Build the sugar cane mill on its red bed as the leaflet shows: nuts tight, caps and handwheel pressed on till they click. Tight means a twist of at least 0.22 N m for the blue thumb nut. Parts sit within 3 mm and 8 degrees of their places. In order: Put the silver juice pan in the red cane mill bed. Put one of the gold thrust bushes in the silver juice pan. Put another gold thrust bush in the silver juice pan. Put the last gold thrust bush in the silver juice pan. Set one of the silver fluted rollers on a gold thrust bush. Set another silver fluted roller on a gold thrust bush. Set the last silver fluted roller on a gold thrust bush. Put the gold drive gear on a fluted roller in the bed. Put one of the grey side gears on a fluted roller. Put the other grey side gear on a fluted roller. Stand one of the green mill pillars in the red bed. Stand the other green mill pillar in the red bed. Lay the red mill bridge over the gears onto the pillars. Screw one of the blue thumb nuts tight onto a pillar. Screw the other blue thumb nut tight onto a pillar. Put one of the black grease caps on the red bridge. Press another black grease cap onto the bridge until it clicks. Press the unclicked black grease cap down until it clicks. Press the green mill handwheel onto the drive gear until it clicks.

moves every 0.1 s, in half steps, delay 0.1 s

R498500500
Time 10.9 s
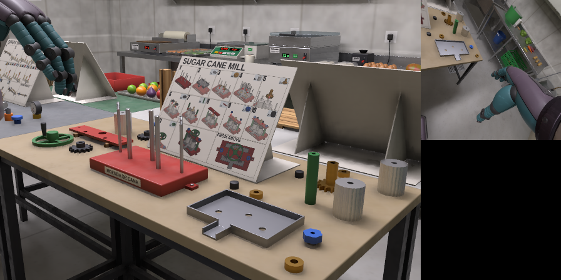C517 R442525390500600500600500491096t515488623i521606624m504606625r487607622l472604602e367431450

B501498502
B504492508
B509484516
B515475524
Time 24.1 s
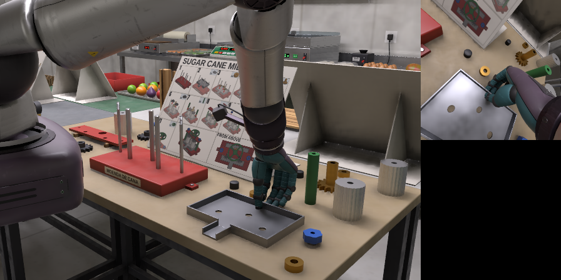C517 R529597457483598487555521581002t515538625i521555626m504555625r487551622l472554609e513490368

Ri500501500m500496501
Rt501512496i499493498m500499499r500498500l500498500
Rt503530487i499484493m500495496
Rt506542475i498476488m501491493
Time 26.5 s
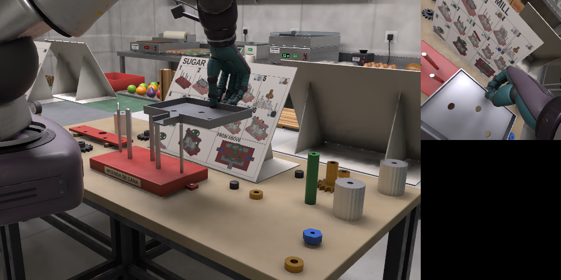C517 R501550487478596483553526580000t516541624i521553625m505552624r487548621l472551609e502464387

R404496600e488500608
R402496600e484506610
R404498600e480510610
R404498598500498500500e474514610
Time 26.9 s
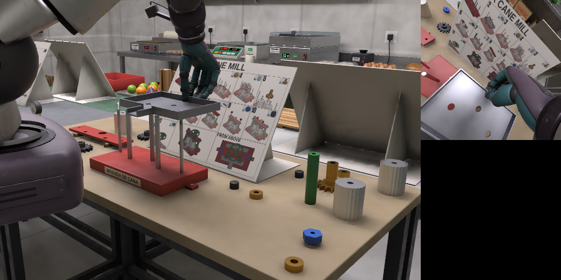C517 R485550504478596483553526580000t516540624i521553625m505552624r488548621l472551609e499465406

R412502592e472518604
R420506580e472520592
R438510562e478520574
R456514542
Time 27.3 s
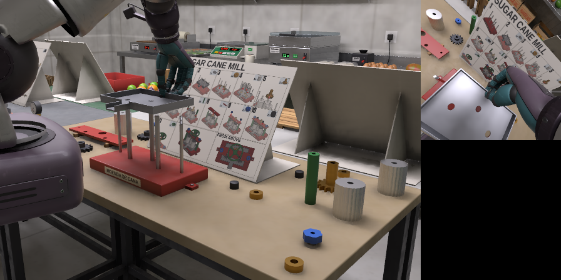C517 R472551519478596483553526581000t516540624i521553625m505552624r488548621l472551609e495467422

R474514524
hold
hold
hold
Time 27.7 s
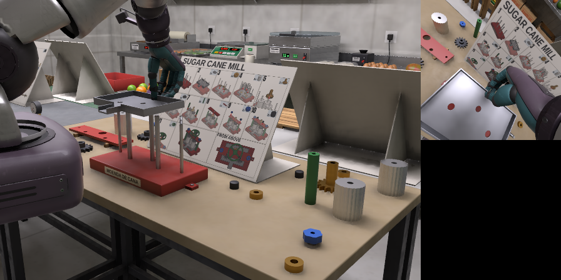C517 R468553523478596483553526581000t516540624i521553625m505552624r488548621l472551609e493469427

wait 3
R500496496
hold
hold
R502496494498498502500t503541474i498474486m500492496
R502496494496496502500
R504502492496496502500
R502506494496496502500
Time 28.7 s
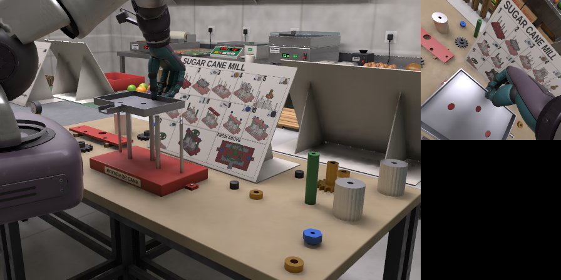C517 R469554522478596482552527581000t516540624i521553625m505552624r488548621l472551609e494469426

R502508494
R500508496
R500508498
R500510498
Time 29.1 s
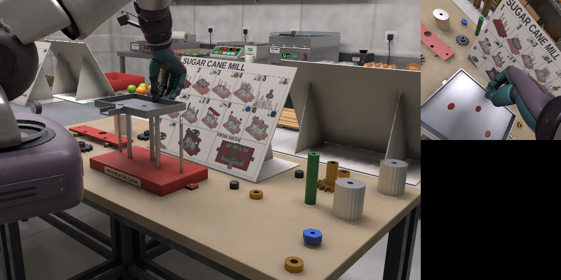C517 R469555522478596481550528582000t516541624i520553625m505552624r488548621l472551609e494470427

R500508498500496500500
R500504496500492500500
R498502494500496500500
R498502494498502500500
